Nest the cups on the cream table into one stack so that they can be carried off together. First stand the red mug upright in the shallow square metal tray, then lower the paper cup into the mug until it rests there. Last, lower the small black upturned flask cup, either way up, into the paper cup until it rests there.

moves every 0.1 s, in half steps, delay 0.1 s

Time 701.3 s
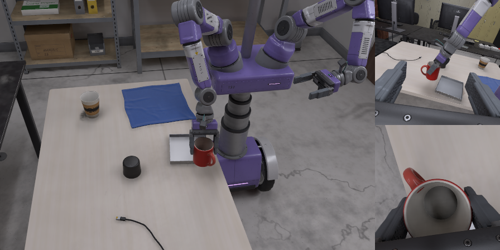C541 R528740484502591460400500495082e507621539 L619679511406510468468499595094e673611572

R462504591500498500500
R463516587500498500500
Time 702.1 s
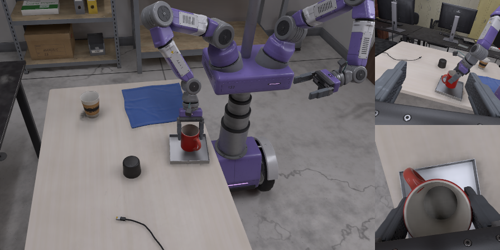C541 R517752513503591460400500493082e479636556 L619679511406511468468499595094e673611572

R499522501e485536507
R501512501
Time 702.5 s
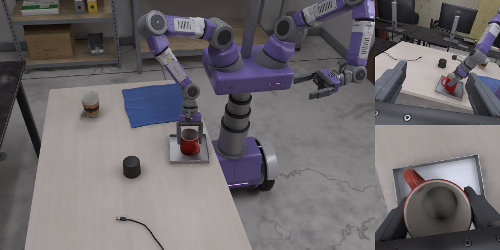C541 R517758513503591459400500493082e475644558 L619679511406511468468499595094e673611572

R501502501500500500514
hold
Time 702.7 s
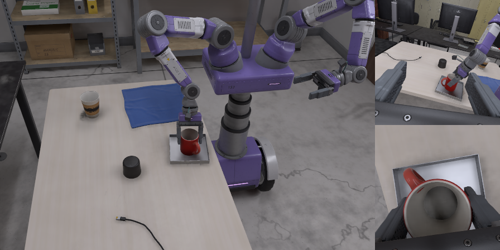C541 R517758513503591459400500493082e475644558 L619679511406510468468499595094e673611572

R500504500
hold
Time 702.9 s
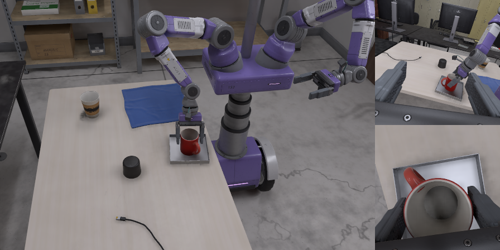C541 R517758514503591459400500493094e475644558 L619679511406510468468499595094e673611572

R500500500
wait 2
R500496500
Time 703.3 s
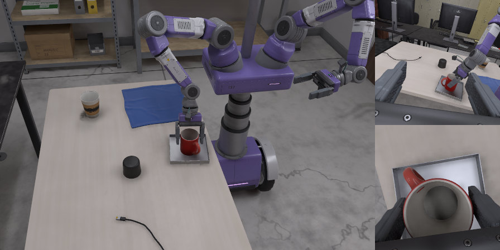C541 R517758513503591459400500493094e475645558 L619679511406510468468499595094e673611572

R500480500e499480510
R500458500e502462521
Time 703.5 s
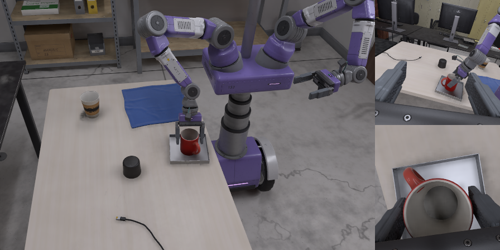C541 R517758513503591459400500493094e475644558 L619679511406510468468499595094e673611572

R496432501e516430527
R490418504
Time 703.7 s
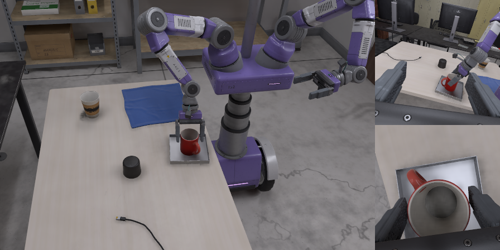C541 R517753513503591459400500493094e476640560 L619679511406510468468499595094e673611572

R466428515501512499500
R441450529501524499500
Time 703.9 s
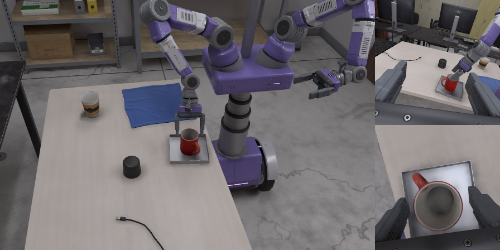C541 R516744514503591459400500493094e479629563 L619679511406510468468499595094e673611572

R422468538501530499500
R412482543501534499500
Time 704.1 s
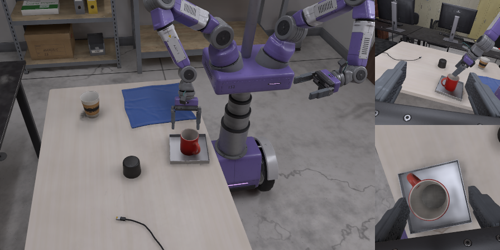C541 R510738517499592460400500502094e482621570 L619679511406510468468499595094e673611572

R407488544501536499500
R406488546501536499500
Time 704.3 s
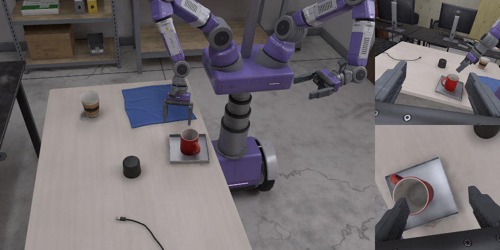C541 R500736522495592461401501515094e483616576 L619679511406510468468499595094e673611572

R406490546501534499500
R408492547501534499500
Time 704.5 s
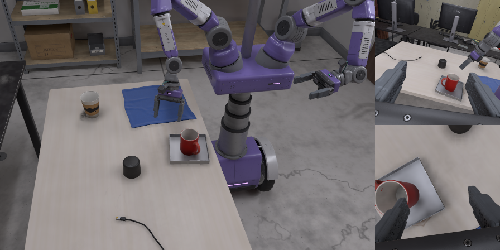C541 R489734527490592462404501529094e485613581 L619679511406510468468499595094e673611572

R405492550503536500500
R403492548503536500500
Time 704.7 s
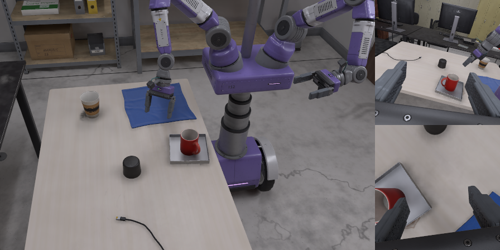C541 R479733533486592464409502541094e486611585 L619679511406510468468499595094e673611572

R405494547501534501500
R406496548500534500500
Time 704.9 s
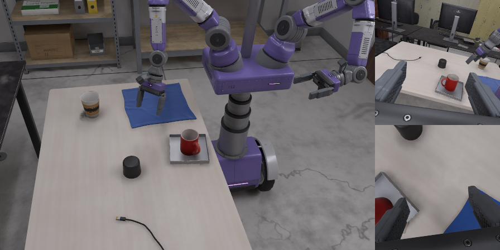C541 R468732538481593467415502553094e487610587 L619679511406510468468499595094e673611572

R409496548501534499500
R412496545503534500500
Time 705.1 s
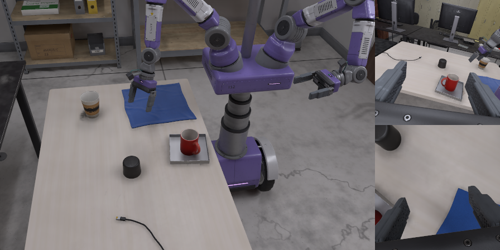C541 R458732544477593470423502564094e487610589 L619679511406510468468499595094e673611572

R413498544503536500500
R412500545501536499500
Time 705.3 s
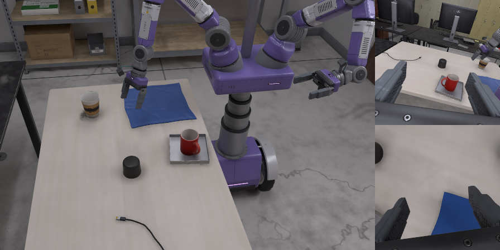C541 R448732549474593474432502574094e487610588 L619679511406510468468499595094e673611572

R410500547501534499500
R408502550503534500500
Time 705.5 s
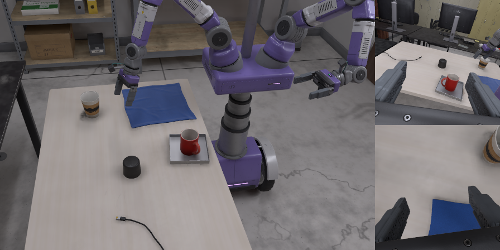C541 R438732554471593478443502582094e486611584 L619679511406510468468499595094e673611572

R406502551503536500500
R405502553503536500500
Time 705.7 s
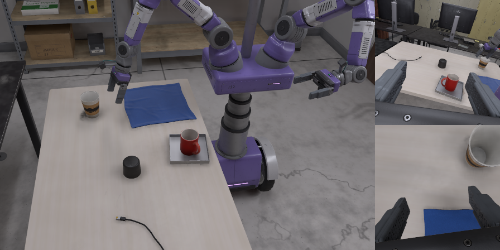C541 R428732559469594483455502589094e485613579 L619679511406510468468499595094e673611572

R409504551503534500500
R416506547503530500500
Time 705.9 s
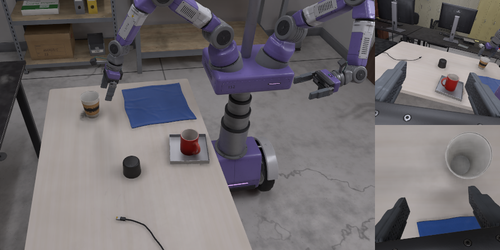C541 R418732565468594488468501595094e483618574 L619679511406510468468499595094e673611572

R436504535501522501500
R457502525501514501500
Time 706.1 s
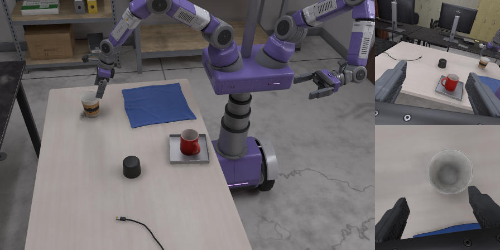C541 R408732570467594492479501598094e480624570 L619679511406510468468499595094e673611572

R478500515501508501500
hold
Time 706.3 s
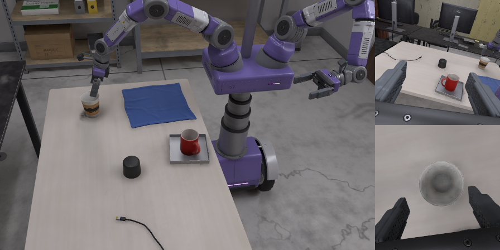C541 R403733573466594495485500599094e478627569 L619679511406511468468499595094e673611572

R500500500500500500500
hold
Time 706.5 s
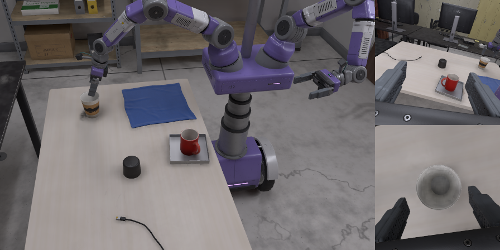C541 R402733574466594495486500599094e478628569 L619679511406510468468499595094e673611572

hold
R501520501
R501540501
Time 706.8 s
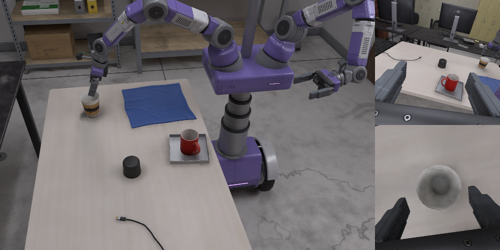C541 R402733574466594495486500599094e478628569 L619679511406510468468499595094e673611572

R497554503
R494556500
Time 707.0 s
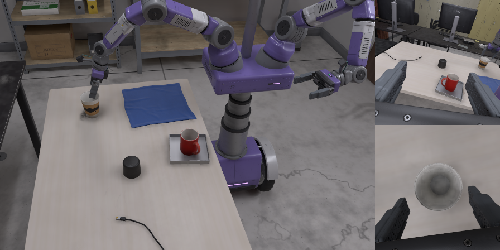C541 R402737574466594495486500599094e476630569 L619679511406510468468499595094e673611572

R489546500
R482530499
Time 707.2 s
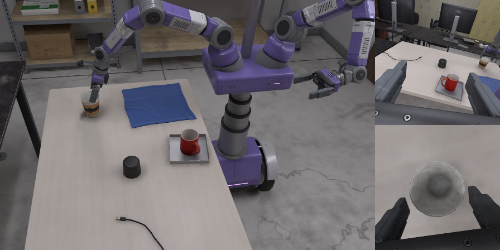C541 R402744574466594495486500599094e474635570 L619679511406510468468499595094e673611572

R477518498
R477510498
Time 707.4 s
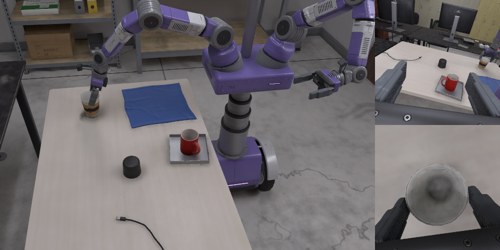C541 R400747574466594495486500599094e472639570 L619679511406510468468499595094e673611572

R486504497
R496502499
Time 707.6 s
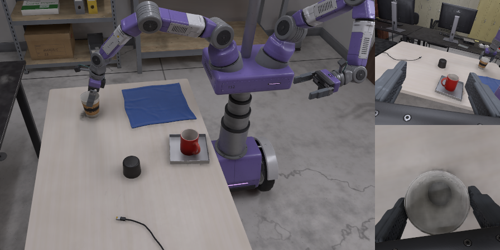C541 R397748574466594495486500599094e471642569 L619679511406510468468499595094e673611572

hold
hold
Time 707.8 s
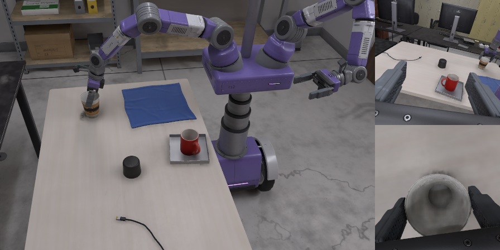C541 R397749573466594495486500599094e471643569 L619679511406510468468499595094e673611572

R500500500500500500484
hold
hold
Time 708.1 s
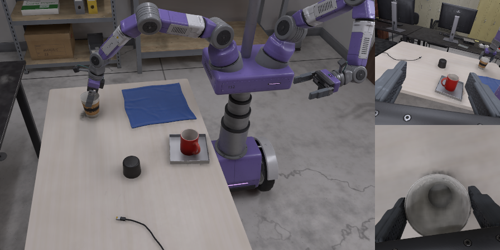C541 R397749573466594495486500599094e471643569 L619679511406510468468499595094e673611572

hold
hold
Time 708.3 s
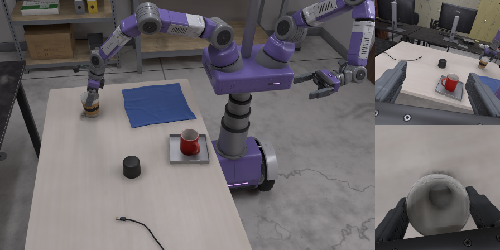C541 R397749573466594495486500599084e471643569 L619679511406510468468499595094e673611572

hold
R500492500
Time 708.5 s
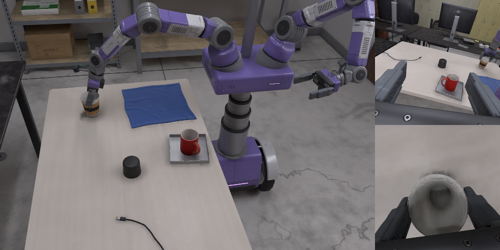C541 R397749573466594495486500599081e471643569 L619679511406510468468499595094e673611572

R500478500
R504456499e511466503
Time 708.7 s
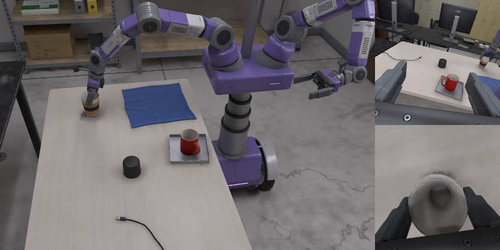C541 R397747573466594495486500599079e471642569 L619679511406510468468499595094e673611572

R511438494e521448501
R521432490
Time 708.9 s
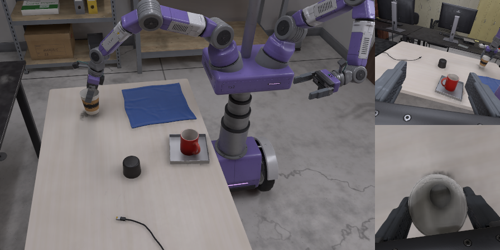C541 R397742573466594495486500599079e472638569 L619679511406510468468499595094e673611572

R531436485
R532450484
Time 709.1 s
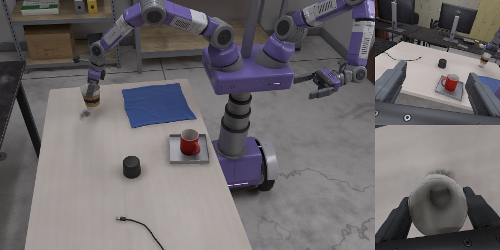C541 R400734572466594495486500599079e476632569 L619679511406510468468499595094e673611572

R525466488
R515482493
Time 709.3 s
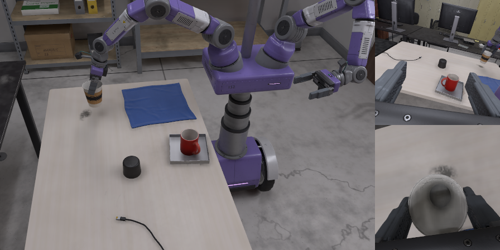C541 R403729570466594495486500599079e479626568 L619679511406510468468499595094e673611572

hold
hold
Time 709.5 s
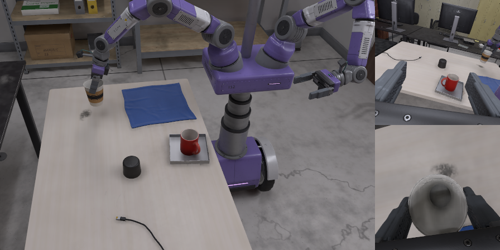C541 R405727569466594495486500599079e481623567 L619679511406510468468499595094e673611572

hold
hold
R518494493500496500500
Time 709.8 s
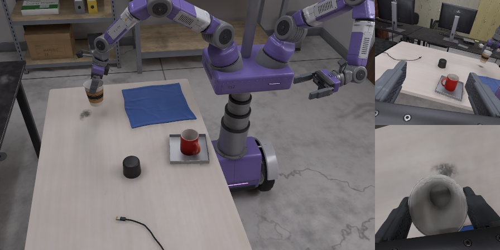C541 R405727569466594495486500599079e481623567 L619679511406510468468499595094e673611572

R539490482500492500500
R560484469500488500500
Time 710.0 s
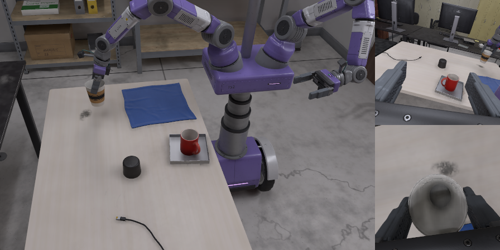C541 R408727568466594494484500599079e482622567 L619679511406511468468499595094e673611572

R577480460500486500500
R587478456500484500500
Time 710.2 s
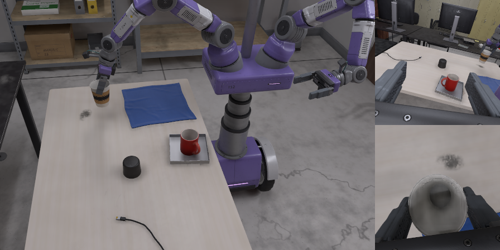C541 R415725564467594493479500598079e486617567 L619679511406510468468499595094e673611572

R591480457500482500500
R591480457500480500500
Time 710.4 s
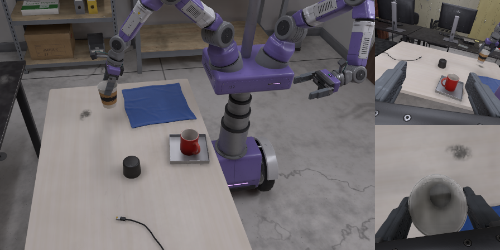C541 R425722559467594491473500596079e491611568 L619679511406510468468499595094e673611572

R593482456500480500500e552460503
R591482454500480497500e552464498
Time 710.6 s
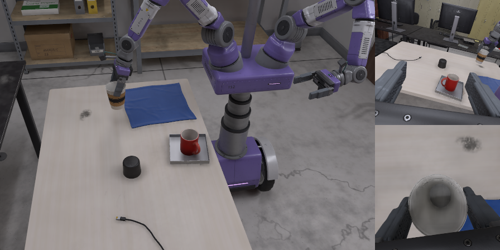C541 R435720554467594488465500594079e497606570 L619679511406510468468499595094e673611572

R591484454500480497500e550468500
R584486459500482500500e545472505
